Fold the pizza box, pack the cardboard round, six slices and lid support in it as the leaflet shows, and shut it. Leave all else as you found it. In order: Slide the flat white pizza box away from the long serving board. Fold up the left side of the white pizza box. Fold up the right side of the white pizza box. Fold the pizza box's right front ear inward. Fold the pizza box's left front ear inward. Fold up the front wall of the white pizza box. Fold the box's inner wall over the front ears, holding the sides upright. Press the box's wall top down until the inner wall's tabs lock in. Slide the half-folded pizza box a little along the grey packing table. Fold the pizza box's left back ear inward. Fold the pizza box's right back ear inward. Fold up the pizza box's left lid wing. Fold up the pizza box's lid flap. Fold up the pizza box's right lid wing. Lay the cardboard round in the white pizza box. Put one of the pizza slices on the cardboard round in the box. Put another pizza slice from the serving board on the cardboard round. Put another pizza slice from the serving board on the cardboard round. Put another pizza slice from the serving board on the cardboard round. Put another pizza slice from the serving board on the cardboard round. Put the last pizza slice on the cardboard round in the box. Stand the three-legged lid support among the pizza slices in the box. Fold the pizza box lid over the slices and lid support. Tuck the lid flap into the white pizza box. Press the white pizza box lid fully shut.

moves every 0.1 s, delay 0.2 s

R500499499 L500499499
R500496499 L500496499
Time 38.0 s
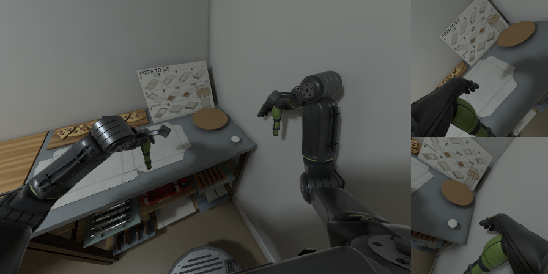C545 R564589356500600500480500598096t515488623i521606624m504606625r487607622l472604602e588602295 L452602328500600500520500402096t515512623i521394624m504394625r487393622l472396602e397587269 E489545

R499489499e500491500 L499490499e500491500
R499481499e500482500 L499482499e500482499
R500475499e500477501 L499475499e500477500
R500473498e499476503 L500473498e501477502
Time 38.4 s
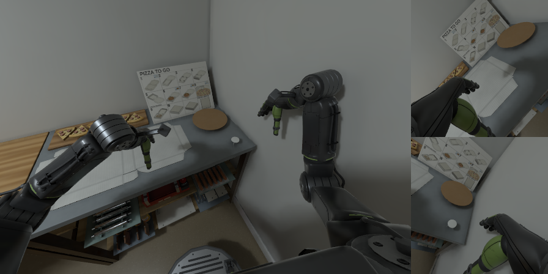C545 R564588356500600500480500598096t515488623i521606624m504606625r487607622l472604602e588601296 L452601328500600500520500402096t515512623i521394624m504394625r487393622l472396602e397587269 E489545

R499475498e499477502 L500475499e501478501
R499478499e500479500 L500478499e500479500
R499482499e500482498 L500482499e499481499
R500488499e500486496 L499488499e499485497
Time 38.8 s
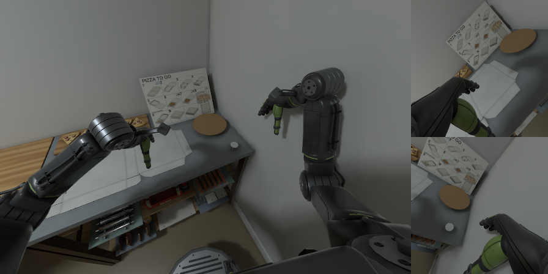C545 R564587356500600500480500598096t515488623i521606624m504606625r487607622l472604602e588602296 L452600328500600500520500402096t515512623i521394624m504394625r487393622l472396602e397587270 E489545

hold
L500499498
hold
R500497498
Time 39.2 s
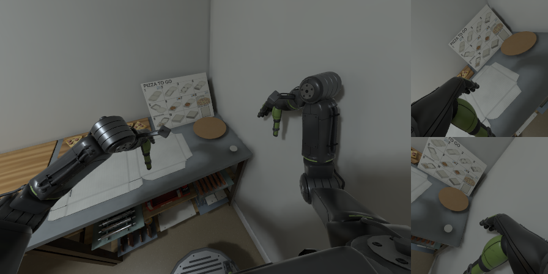C545 R564589356500600500480500598096t515488623i521606624m504606625r487607622l472604602e588602295 L452602328500600500520500402096t515512623i521394624m504394625r487393622l472396602e397587269 E489545

hold
E506500
L499499499 E527501
E558502
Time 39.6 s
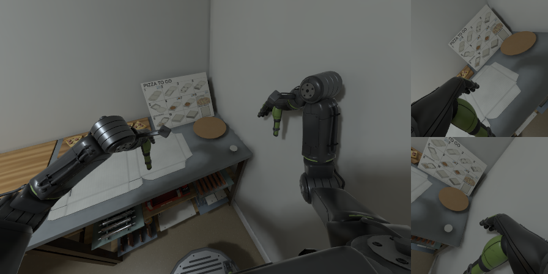C545 R565589355500600500480500598096t515488623i521606624m504606625r487607622l472604602e589602295 L453602328500600500520500402096t515512623i521394624m504394625r487393622l472396602e397587270 E489545

E588503
E604503
E598503
E572502
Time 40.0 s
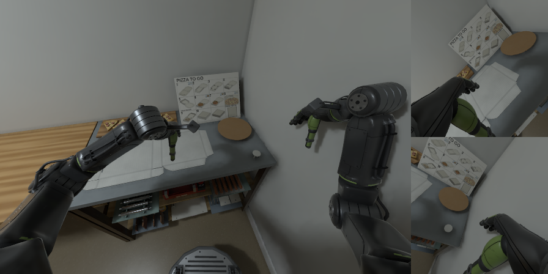C546 R602588330500600500512500599096t515488623i521606624m504606625r487607622l472604602e606602265 L487601339500600500488500401096t515512623i521394624m504394625r487393622l472396602e416587301 E507545

hold
hold
hold
hold
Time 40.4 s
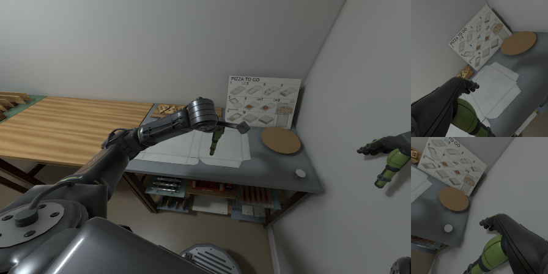C546 R624588303500600500536500593096t515488623i521606624m504606625r487607622l472604602e612602239 L515601340500600500464500407096t515512623i521394624m504394625r487393622l472396602e437587320 E521546

hold
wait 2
B501502501
B502509504
B504519508
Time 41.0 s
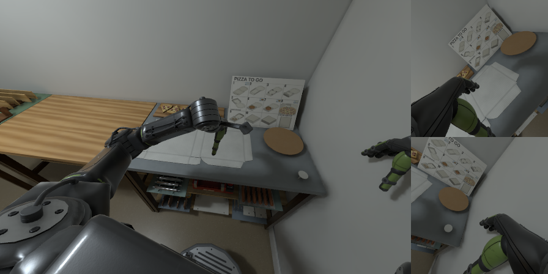C546 R625588302500600500536500593096t515488623i521606624m504606625r487607622l472604602e612602238 L515601340500600500464500407096t515512623i521394624m504394625r487393622l472396602e437587320 E522546

B506529512
B508539515
B509547518
B510553521
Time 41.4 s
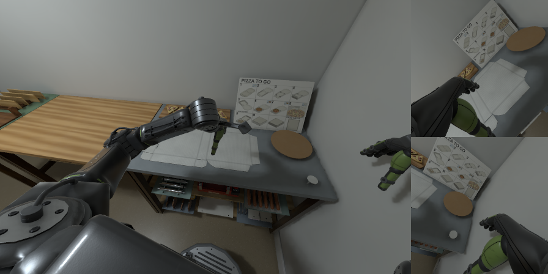C546 R623588303500600500536500593096t515488623i521606624m504606625r487607622l472604602e611602240 L514601340499600500464500407096t515512623i521394624m504394625r487393622l472396602e435587321 E522546

B511557523
B512561525
B512562525
B512562525
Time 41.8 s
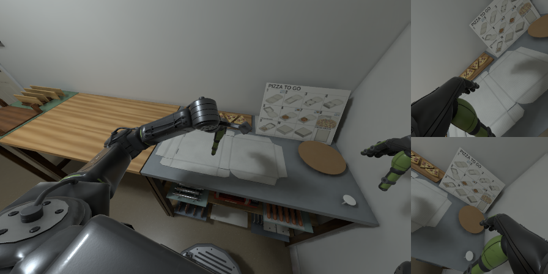C546 R624588302500600500536500593096t515488623i521606624m504606625r487607622l472604602e612602238 L515601340500600500464500407096t515512623i521394624m504394625r487393622l472396602e437587320 E522546

B512561525
B511558524
B510553522
B509546519
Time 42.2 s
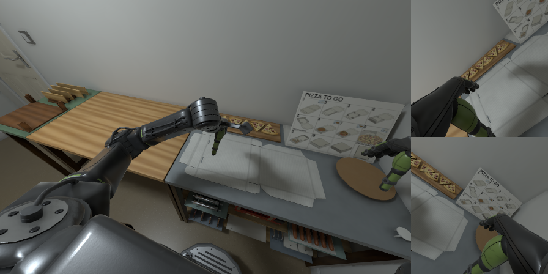C546 R625588302500600500536500593096t515488623i521606624m504606625r487607622l472604602e613602237 L516601339500600500464500407096t515512623i521394624m504394625r487393622l472396602e438586320 E522546

B508539516
B507530512
B505521508
B502511504
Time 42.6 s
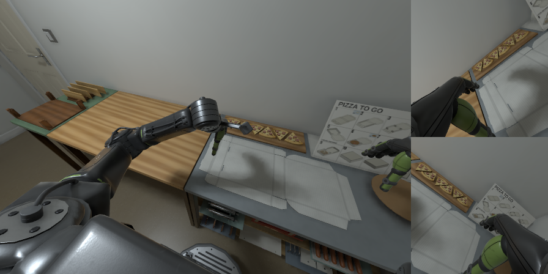C546 R625588302500600500536500593096t515488623i521606624m504606625r487607622l472604602e614602237 L516601339500600500464500407096t515512623i521394624m504394625r487393622l472396602e439586319 E522546

hold
hold
hold
hold
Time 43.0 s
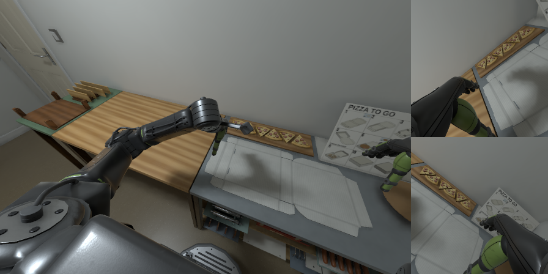C546 R625588302500600500536500593096t515488623i521606624m504606625r487607622l472604602e613602238 L516601339500600500464500407096t515512623i521394624m504394625r487393622l472396602e438587320 E522546

hold
R497498501
hold
hold
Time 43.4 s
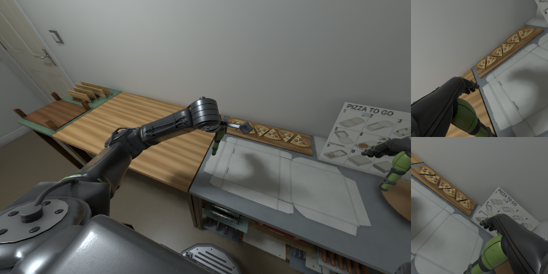C546 R625588302500600500536500593096t515488623i521606624m504606625r487607622l472604602e612602238 L516601340500600500464500407096t515512623i521394624m504394625r487393622l472396602e438586320 E522546

hold
E492503
E468512
E435523
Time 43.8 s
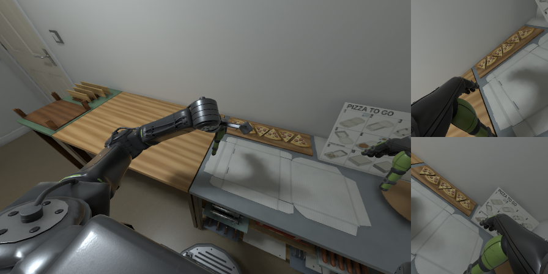C546 R624588303500600500536500593096t515488623i521606624m504606625r487607622l472604602e612601239 L515601340500600500464500407096t515512623i521394624m504394625r487393622l472396602e437586320 E521546

E407533
E395537
E404534
E432524
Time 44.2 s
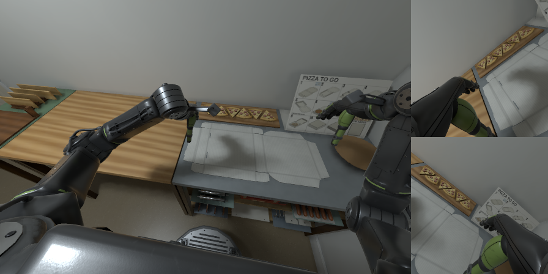C553 R592585340500600500502500600096t515488623i521606624m504606625r487607622l472604602e602599276 L476598339500600500498500400096t515512623i521394624m504394625r487393622l472396602e410584294 E502553

hold
hold
hold
hold
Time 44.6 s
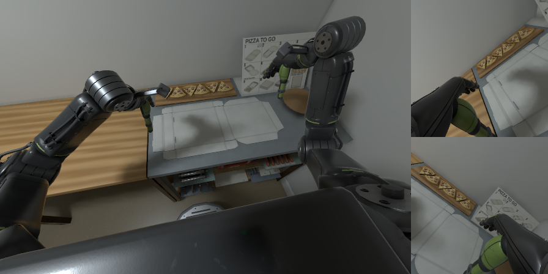C558 R563584359500600500479500598096t515488623i521606624m504606625r487607622l472604602e588597299 L452597331500600500521500402096t515512623i521394624m504394625r487393622l472396602e397582272 E489558

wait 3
Lm500502500
Li498500500m500519499r500511501l500502501
Li496500500m500544485r500542494l502524507
Li495500500m502556462r502564467l506554496
Lm502542456r503552448l507562468
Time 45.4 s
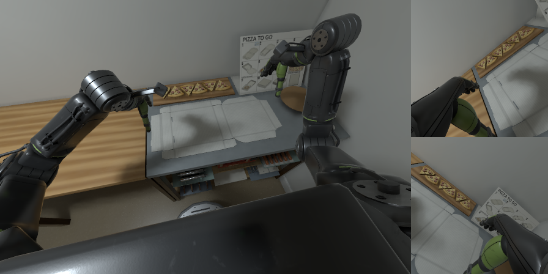C558 R563584359500600500479500598096t515488623i521606624m504606625r487607622l472604602e588597299 L451597330500600500521500402092t515512623i519394624m504415623r487408622l472402605e397582271 E488558

Li498500500m502519468r502525453l504539454
Lr501504475l502512462
Lm500502493
Lm500500495r500500498
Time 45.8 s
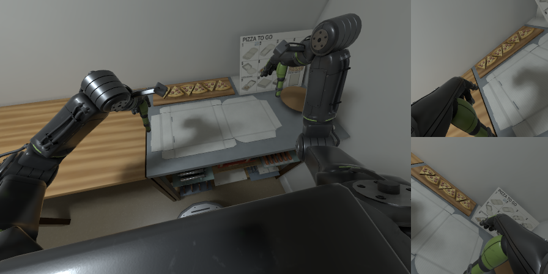C558 R563584359500600500479500598096t515488623i521606624m504606625r487607622l472604602e588597299 L451597330500600500521500402071t515512623i516396624m506456580r490460571l478462570e397582271 E488558

R499499499 Lr500500498l500500498
R496499502
R490499506501499500500e501496503
R484500510501498500500e503493504
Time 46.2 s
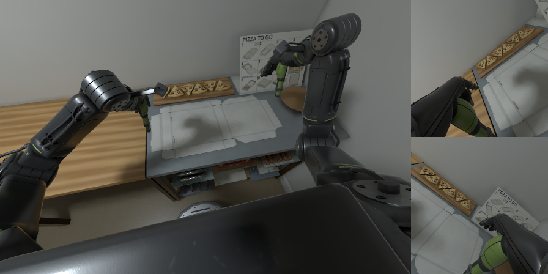C558 R562584360500600500479500598096t515488623i521606624m504606625r487607622l472604602e587597300 L451597331500600500521500402072t515512623i516395624m506456574r490460566l479461560e397582271 E488558

R479502513501497500500e502492506
R474504516502497500500e502491507
R472507518502497500500e503489507
R470510519502497500500e503487507
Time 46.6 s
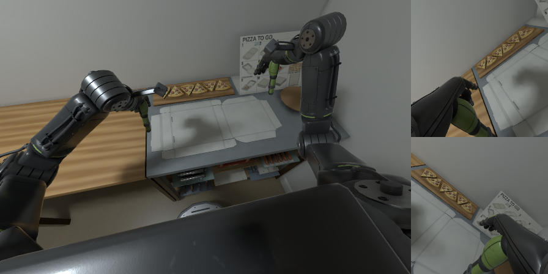C558 R555585365500600501475499597096t515488623i521606624m504606625r487607622l472604602e588593302 L451597331500600500521500402072t515512623i516395624m506456574r490460566l478461560e397582271 E488558

R469515518e504486507
R471519517501499501500e504486507
R474523516500499501500e504486507
R479526515e505485507
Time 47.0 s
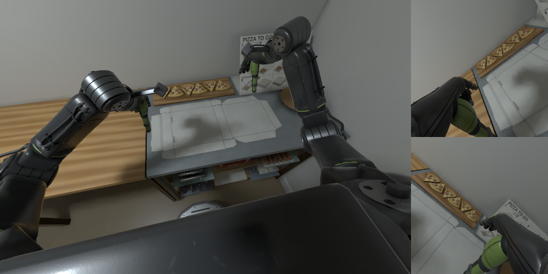C558 R540592375501600502472498596096t515488623i521606624m504606625r487607622l472604602e590587305 L451597330500600500521500402072t515512623i516395624m506456574r490460566l478461560e397582271 E488558

R484528514500501501500e505487505
R490528512500502501500e505487504
R496527511500503501500e505487504
R500525509500503500500e505488503
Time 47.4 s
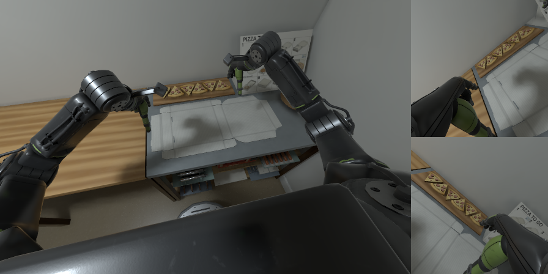C558 R533603381500600501472499596096t515488623i521606624m504606625r487607622l472604602e592581308 L451597330500600500521500402072t515512623i516395624m506456574r490460566l478461560e397582271 E488558

R503522507500503500500e503492502
R504518505500503501500e502493502
R504513504500502501500e502494502
R503507502500501500500e500496502
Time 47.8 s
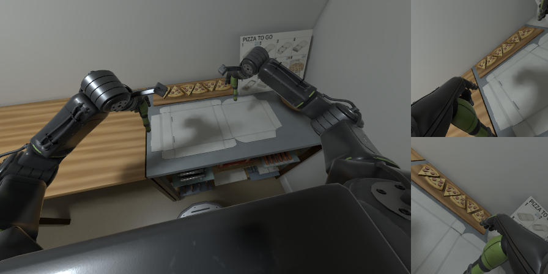C558 R533614385500600500477500597096t515488623i521606624m504606625r487607622l472604602e594577308 L451597330500600500521500402072t515512623i516395624m506456574r490460566l478461560e397582271 E488558

R501502500500501500500
R500499499
hold
hold
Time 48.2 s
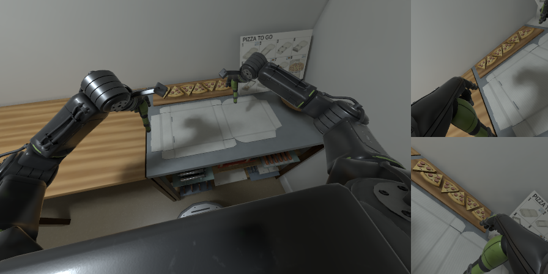C558 R534617386500600500479500598096t515488623i521606624m504606625r487607622l472604602e595576309 L451597330500600500521500402072t515512623i516395624m506456574r490460566l478461560e397582271 E488558

hold
hold
R499498498
R499497497
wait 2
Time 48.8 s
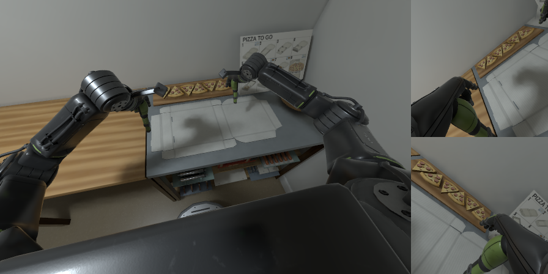C558 R534617385500600500479500598096t515488623i521606624m504606625r487607622l472604602e595576308 L451597330500600500521500402072t515512623i516395624m506456574r490460566l478461560e397582271 E488558

hold
Rm500498500
Ri498500500m500481499r500489501l500498501
Ri496500500m500456485r500458494l502476507
Ri495500500m502444462r502436467l506446496
Rm502457456r503448447l507438468
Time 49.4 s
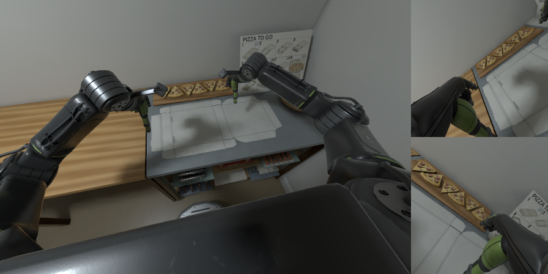C558 R534617385500600500479500598087t515488623i518605624m504574618r487579621l473591608e595576308 L451597330500600500521500402072t515512623i516395624m506456574r490460566l478461560e397582271 E488558

Ri498500500m502481468r502477454l504461454
Rr501496475l502488462
Rm500499494r500500493
Rt500501500i499499500m500500495r500499497l501500495 Lt500499500i500501500
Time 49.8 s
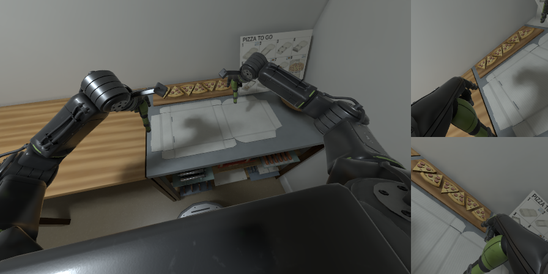C558 R534617385500600500479500598072t515488623i516605624m506544579r490540568l478539563e595576308 L451597330500600500521500402072t515512623i516395624m506456574r490460566l478461560e397582271 E488558

R497508505499500499500t500512501i499489501r500500498l500500498 L496507508500501500500t500488501i499511501
R493523515497500499500t500512501 L490520522499502500500
R490534521495500499500t500514499i500485496l500500499 L486530532498503499500t500487500i500515496
R491536522495500499500t500511494i500487489 L485532534498503499500t500489494i500514489
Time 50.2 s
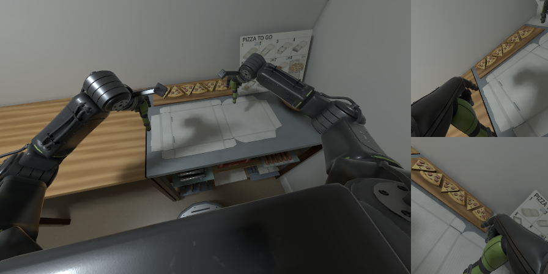C558 R533622389501600497479503598058t515497624i515596625m506544574r490540566l478539560e590577311 L449601335500600499520499402058t515503624i515404625m506456574r490460566l478461560e396583271 E488558

R493534520496500499500t500513486i501486483 L485532533498503500500t500487486i501514483
R494533516498500499500t501513490i500493496 L485531531499503500500t501486488i500508494r500499500
R496533510499500499500t500514497i501489499m500500498r500501498l501500498 L486530531499503499500t500486496i501510499m500500498r500499498l501500498
R498534504t500502494i500499496m501500500r500501500l501500500 L486531532499503499500t500498495i500501497m501500500r500499500l501500500
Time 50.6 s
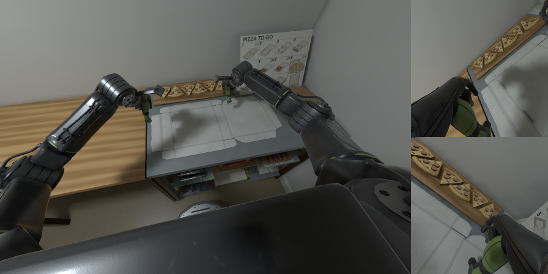C558 R530638397502599490479510597033t516513613i515579611m506544574r490540566l478539560e576581314 L443616350500600495515495401033t516487613i516421611m506456574r490460566l478461560e399586270 E488558

R500525501t500504496i501495496m500500499r500500499l500500499 L486531533499503500500t499501495r500500501
R501510499t501511493i502490495m500500497r500500498l500500498 L486531534499503500500t500504495i500496495m500500501
R501501498t500499500i500500499m499500500r500500501l500500501 L487530532499503500500t500502497
Rt501507496i502494495m500500499r500500499l500500499 L487531528499503500500
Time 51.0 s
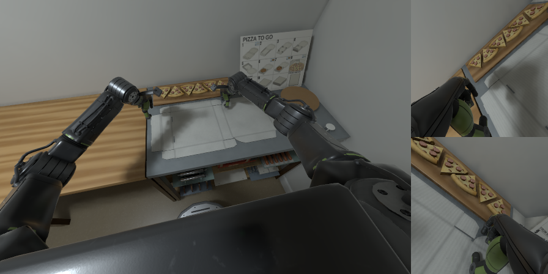C558 R529649399503599490479511597017t516524608i517569609m506544572r490540564l479539558e570584314 L435632366501600491510490401030t515484608i516422608m506456574r490460566l479461560e405587275 E488558

Rt500491499i499510499m500500503r500500502l500500502 L490533521
L495536511
R500502498 L498532504
R500509497 L499522499
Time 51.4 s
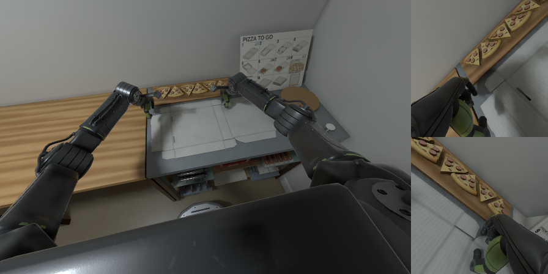C558 R529649399503599490479510597025t516519607i516576608m506544574r490540565l478539559e571584314 L432645374501599489508489401030t516484607i516422608m506456574r490460566l479461560e414588280 E488558

R501509488 L502512489e496505494
R504503475e525505491 L505504476
R507499467 L506500468
R507499465i500499500 L507499467
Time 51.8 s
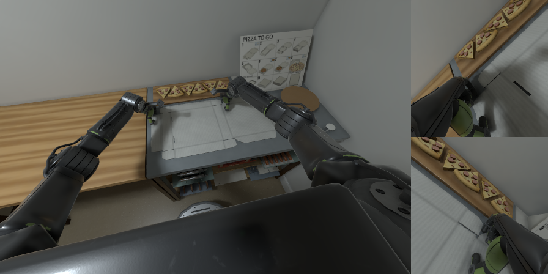C558 R530652394503600490479510597030t516516607i516579608m506544575r490540566l478539560e576586311 L433652369500600490508490401030t516484607i516422607m506456574r490460566l479461560e412591276 E488558

R505499467 L507500468
R504500470 L506500470
R504500472 L505500472
R505499472 L505500473
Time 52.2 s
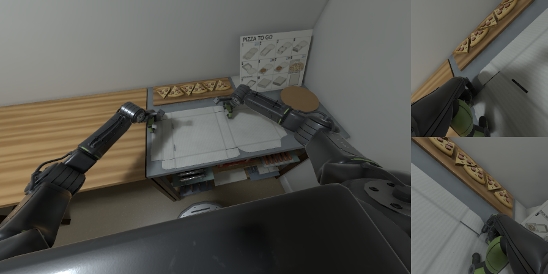C558 R532652380503600491479510597030t516516607i516578607m506544575r490540566l478539560e588588305 L435652356500600491508491401030t516484607i516422607m506456574r490460566l479461560e404596267 E488558

R505499473 L505500475
R505500475 L505500476
R504500478 L504500477
R503500480 L504500479
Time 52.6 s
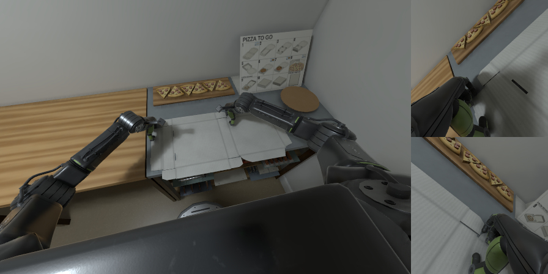C558 R535652369503600491479510597030t516516607i516578607m506544575r490540566l478539560e597589300 L438652345500600491508491401030t516484607i516422607m506456574r490460566l479461560e400598259 E488558

R502500481 L504499481
R502500482 L503500483
R502500484 L503500485
R502500486 L503500486
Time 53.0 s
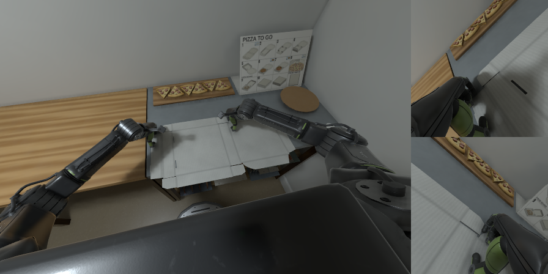C558 R536652361503600490479510597030t516516607i516578607m506544575r490540566l478539560e601589296 L439652337501600491508491401030t516484607i516422607m506456574r490460566l479461560e397599254 E488558

R502500489 L502500489i500500501
R502499492 L501500492
R501498498e501496502 L500498498
R502496507 L499496504
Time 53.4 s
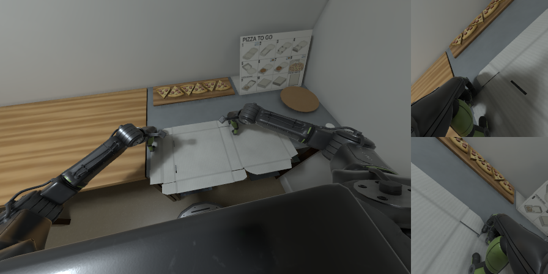C558 R537652357503599490479510597030t516516607i516578607m506544575r490540566l478539560e604589294 L440652333501600491508491401031t516484607i516421607m506456574r490460566l479461560e396599251 E488558

R502487511 L498487507e498493509
R502475509 L499475506
R502476505 L499476503i500500499
R501488501 L499488500
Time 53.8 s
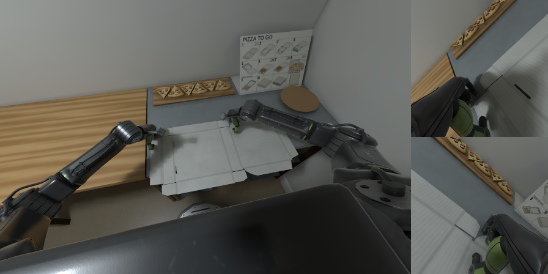C558 R538646360503599490479510597030t516516607i516578608m506544575r490540566l478539560e604586296 L440646335501600490508490401030t516484607i516422608m506456574r490460566l479461560e395596254 E488558

hold
hold
hold
R499499499
hold
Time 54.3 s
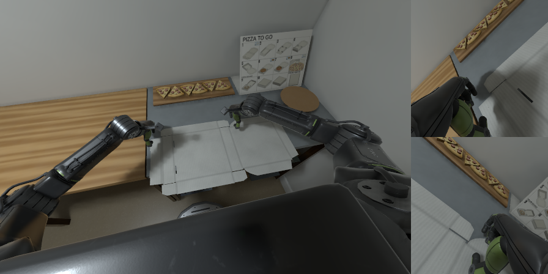C558 R538644361503599490479510597030t516516607i516578608m506544575r490540566l478539560e604585297 L440644336501599490508490401030t516484607i516422607m506456574r490460566l479461560e394596254 E488558

L500498498
hold
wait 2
B495500501
B482501502
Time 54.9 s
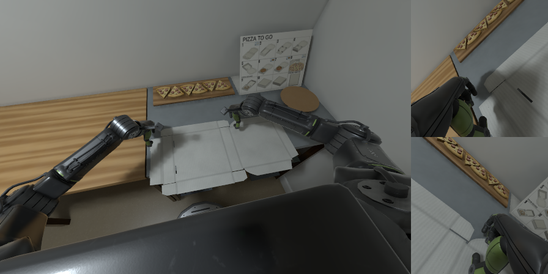C558 R538644361503599490479510597030t516516607i516578608m506544575r490540566l478539560e604585297 L440643335501600490508490401030t516484607i516422607m506456574r490460566l479461560e394595254 E488558

B468503503
B461504503
B465503503
B478501502
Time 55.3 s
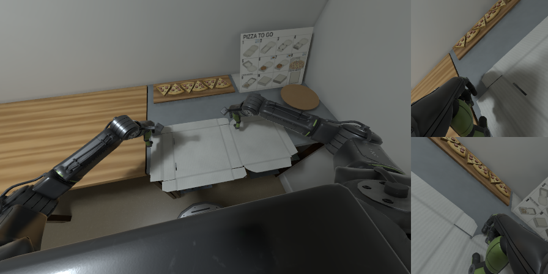C558 R538644359503599490479511597030t516516607i516578608m506544575r490540566l478539560e605584292 L440644334501599490508490401030t516484607i516422607m506456574r490460566l479461560e394595249 E488558

hold
hold
hold
hold
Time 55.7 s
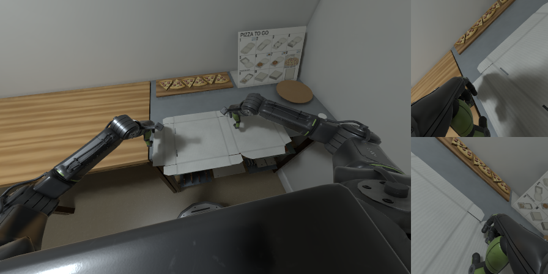C558 R538643362503600491479510597030t516516607i516578608m506544575r490540566l478539560e603585300 L439643337501600491508491401030t516484607i516422607m506456574r490460566l479461560e394596258 E488558

hold
hold
hold
hold
